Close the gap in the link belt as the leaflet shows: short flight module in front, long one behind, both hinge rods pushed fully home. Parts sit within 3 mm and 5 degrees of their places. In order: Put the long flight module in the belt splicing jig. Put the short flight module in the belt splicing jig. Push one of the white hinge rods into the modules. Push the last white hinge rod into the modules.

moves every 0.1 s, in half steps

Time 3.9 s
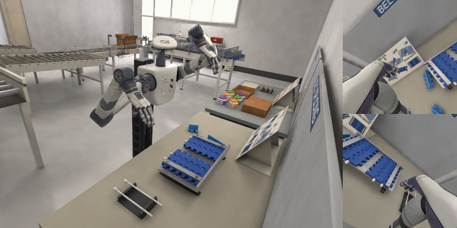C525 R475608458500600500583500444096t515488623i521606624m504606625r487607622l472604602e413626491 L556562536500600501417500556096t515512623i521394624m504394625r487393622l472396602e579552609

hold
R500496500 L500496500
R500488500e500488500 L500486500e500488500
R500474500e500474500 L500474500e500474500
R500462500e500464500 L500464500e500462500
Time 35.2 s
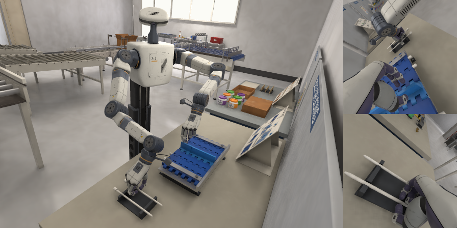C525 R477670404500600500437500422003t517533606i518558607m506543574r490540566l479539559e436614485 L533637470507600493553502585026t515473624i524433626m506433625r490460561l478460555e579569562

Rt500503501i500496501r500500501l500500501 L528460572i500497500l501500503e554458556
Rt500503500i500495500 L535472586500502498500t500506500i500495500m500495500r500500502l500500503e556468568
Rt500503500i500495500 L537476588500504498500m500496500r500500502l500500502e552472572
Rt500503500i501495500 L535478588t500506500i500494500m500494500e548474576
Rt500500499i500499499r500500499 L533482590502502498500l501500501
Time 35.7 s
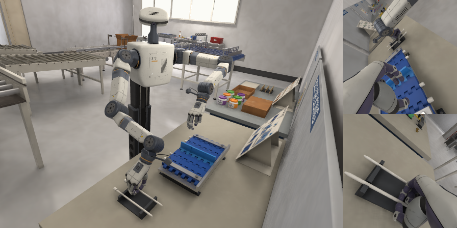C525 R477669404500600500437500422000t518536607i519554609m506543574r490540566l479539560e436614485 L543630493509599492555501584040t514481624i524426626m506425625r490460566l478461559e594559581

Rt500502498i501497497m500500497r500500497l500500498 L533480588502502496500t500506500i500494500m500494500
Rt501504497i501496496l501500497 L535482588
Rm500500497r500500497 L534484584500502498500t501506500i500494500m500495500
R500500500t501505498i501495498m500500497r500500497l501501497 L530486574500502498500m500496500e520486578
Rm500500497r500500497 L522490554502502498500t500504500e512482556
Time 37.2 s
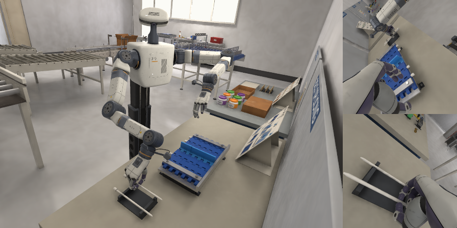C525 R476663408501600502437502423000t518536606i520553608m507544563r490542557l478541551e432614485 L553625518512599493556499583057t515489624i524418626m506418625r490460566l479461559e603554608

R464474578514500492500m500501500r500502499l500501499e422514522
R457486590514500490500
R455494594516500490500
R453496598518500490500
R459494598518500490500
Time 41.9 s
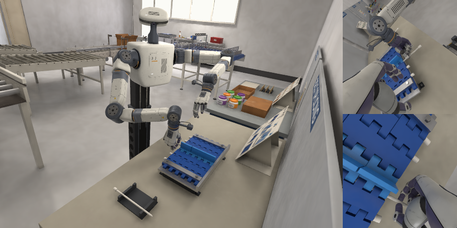C525 R522660483538574555452567443000t517534607i519554608m507545563r490543556l478542551e435618489 L553624518512599493556499583057t515489624i524418626m506418625r490460566l479461559e603553608

Rt500495500i499505500
Rt499490500i498514500m500501503r500499502l500499501
Rt500492500i499511500m500498507r500498506l501498505
R488500508498500498500t500498500i499507500m500498507r500498504l500498504
R474500518498498496500m500498507r500498507l501498506
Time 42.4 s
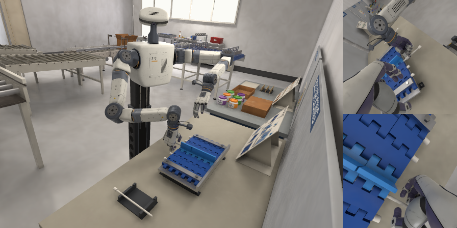C525 R520660484539574554453567443014t517526606i517566608m507543570r490541560l478540555e434619489 L553624518512599493556499583057t515489624i524418626m506418625r490460566l479461559e603553608

R454498530496498494500m500500505
R436498540494498490500r500499505l501499504e418502510
R428498548492496490500r500500502
R428496554492496488500
R456484552490494484500
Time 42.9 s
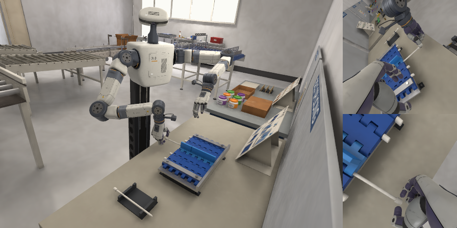C525 R504659496545574550461567437012t517528606i517566608m507544574r490540566l479539559e412619493 L553624518512599493556499583057t515489624i524418626m506418625r490460566l479461559e603553608

R492472542488492482500
R532478508490494488500m500500501
R564494468
R576500450
R574500448
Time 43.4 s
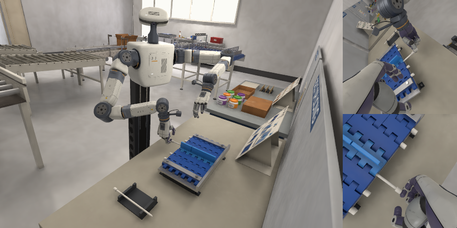C525 R517655492548573548468566432012t517528606i517566608m507543574r490540566l479539559e418620492 L553625518512599493556499583057t515489624i524418626m506418625r490460566l479461559e603553608

R562500456e562494484
R546500468e546492486
R530500478
R518500486
R510500494
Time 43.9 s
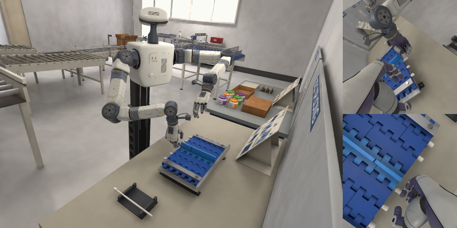C525 R526655485548573548468566432012t517528606i517566608m507543574r490540566l479539559e430619490 L553624518512599493556499583057t515489624i524418626m506418625r490460566l479461559e603553608

R504500498
hold
hold
R486494506
R472490510
R454484498498500502500
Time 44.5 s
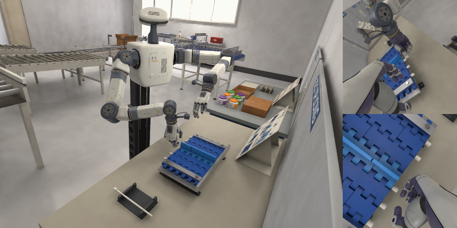C525 R524654486548574547468565431012t517528606i517566608m507543574r490540566l479539559e427619490 L553624518512599493556499583057t515489624i524418626m506418625r490460566l479461559e603553608

R438480480494502506500
R436486452492504512500
R442494426490504514500
R445496412488504516500
R447496412486504516500
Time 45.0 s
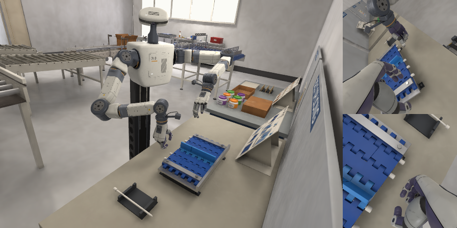C525 R507651471542582540459556428012t517528606i517566608m507543574r490540566l479539559e417613486 L553624518512599493556499583057t515489624i524418626m506418625r490460566l479461559e603553608

R447496412486504516500e478464478
R448496416486504516500e480464478
R447498414486504516500
R447498414488504516500
R447498412486504516500
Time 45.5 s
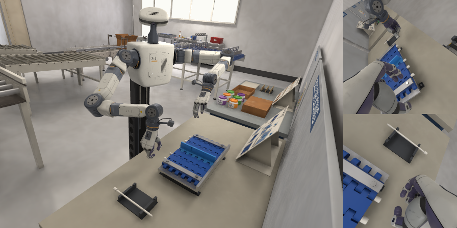C525 R492651447530591527449539423012t517528606i517566608m507543574r490540566l479539559e412604480 L553624518512599493556499583057t515489624i524418626m506418625r490460566l479461559e603553608

R449498414486504516500
R451500412486504516500
R455504412486504516500
R459510410486504516500
R465518406486504516500
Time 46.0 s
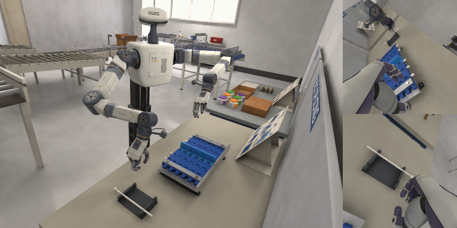C525 R478652422516598515442522421012t517528606i517566608m507543574r490540566l479539559e413600477 L553624518512599493556499583057t515489624i524418626m506418625r490460566l479461559e603553608

R473526408486504516500
R477530408484504514500e546492486
R479532412486504514500
R482530420486504514500
R490524442490502510500
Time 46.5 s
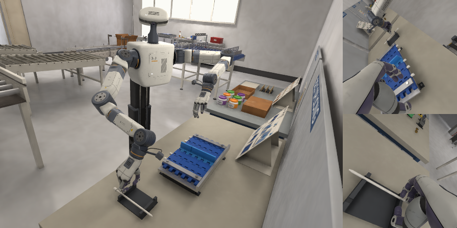C525 R470659397503600503437504422012t517528606i517566608m507543574r490540566l479539559e426598474 L553624518512599493556499583057t515489624i524418626m506418625r490460566l479461559e603553608

R494516462492502506500
R498508482
hold
hold
hold
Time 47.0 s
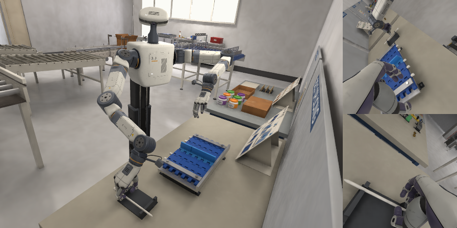C525 R469662392500600500437500423012t517528606i517566608m507543574r490540566l479539559e431598474 L553624518512599493556499583057t515489624i524418626m506418625r490460566l479461559e603553608

R500508500t500501500i500499500
R500516498
R500524500t500503499i500497499m500500499
R500530500t500504500i501495500m499500500
R500528500t500501499i500498499
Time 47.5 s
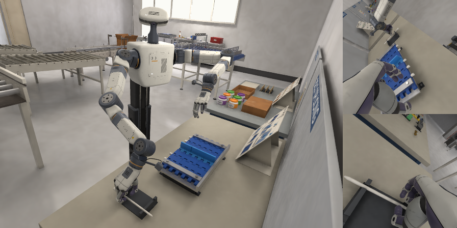C525 R469667391500600500437500423008t517530606i518564608m506543574r490540566l479539559e433599475 L553624518512599493556499583057t515489624i524418626m506418625r490460566l479461559e603553608

R500520500t500503499i500497499m500500498r500500498l500501498
R500510500t500498500i500499500m501500500r500500501l500500501
R500504500t500501500i500497500m500500499r500500499l500501500
Rt500499501i500500501m500500501r500500501l500500501
Rt500503499i500498499m500500499r500500499l500500499
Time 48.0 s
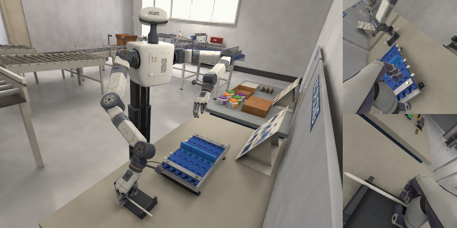C525 R469669391500600500437500423006t517531606i518561608m506543573r490540565l479539559e435600475 L553624518512599493556499583057t515489624i524418626m506418625r490460566l479461559e603553608

Rt500504500i500495500m500500501r500500501l500500501
hold
Rt500503501i500496501
Rt500503500i501495500
Rt500502500i501495500
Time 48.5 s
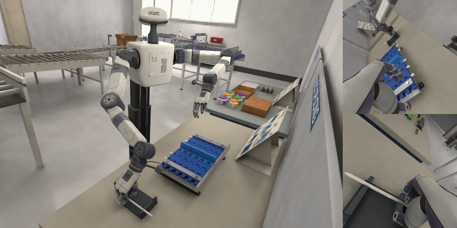C525 R469669391500600500437500423000t518536606i519555608m506543574r490540566l478539560e435600475 L553624518512599493556499583057t515489624i524418626m506418625r490460566l479461559e603553608

Rt500498500i500499500
Rt500500499i500498498m500500499r500500499l500500499
Rt501504498i501496497m500500497r500500497l501500497
Rt501505497i501496497
Rt501506498i501495498m500500497r500500497
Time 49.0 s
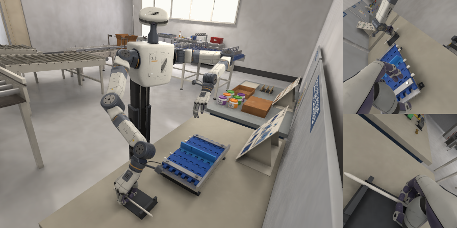C525 R469669391500600500437500423000t518536605i519554607m506543571r490540563l479539557e435600475 L553624518512599493556499583057t515489624i524418626m506418625r490460566l479461559e603553608

R500498500m500500497r500500497l501500497
R500486500m500500497
R498472504m500500497r500500497
R494464528504500498500m500500497r500500497l500500498
R488466556508500496500
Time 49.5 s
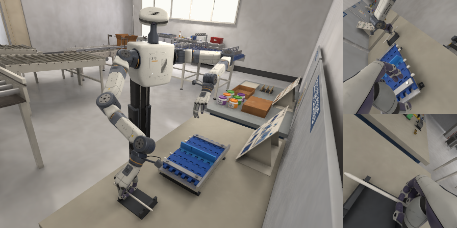C525 R468663396501600501437502423000t518536606i519554608m506543567r490540559l479539554e429599475 L553625518512599493556499583057t515489624i524418626m506418625r490460566l479461559e603553608

R480476580510500494500m500500497r500501497l500500498e408500509
R475488596512500492500e404498515
R475492600514500492500
R477494602514500492500m500501498r499501499l500501499
R479494602514500492500
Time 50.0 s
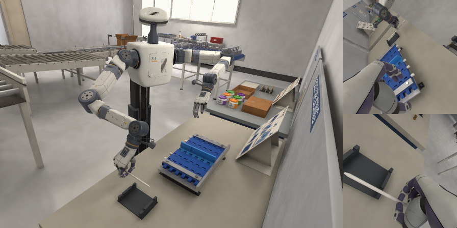C525 R462660422508599511437514423000t518536606i519554608m506544564r490541557l479540552e406599479 L553624518512599493556499583057t515489624i524418626m506418625r490460566l479461559e603553608

R481494602514500490500
R483494604516500490500i501495497m500501499r500502499l500501499
R487496604518500490500e446480518
R501496602518500488500e460482514
R517498598520500488500
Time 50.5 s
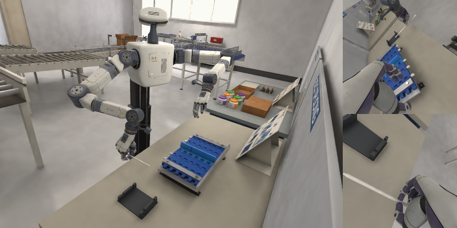C525 R461659450518595524440530426000t518536606i520553608m506545562r490543556l478541551e390596485 L553624518512599493556499583057t515489624i524418626m506418625r490460566l479461559e603553608

R533500594524500486500
R543502590524500484500
R551502586524500484500
R556502582526500484500
R560502584526500484500
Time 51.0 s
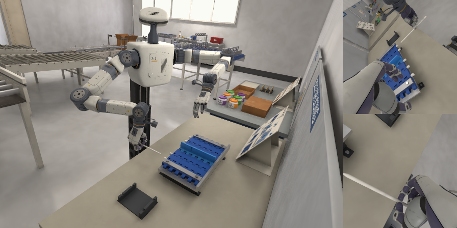C525 R473659473529586543445552435000t518536606i520553608m506545562r490543556l478541551e392601487 L553624518512599493556499583057t515489624i524418626m506418625r490460566l479461559e603553608

R562504580524500484500
R566504562518500486500
R568504540512500490500e550534500
R558502520508500496500e548524494
R540502504
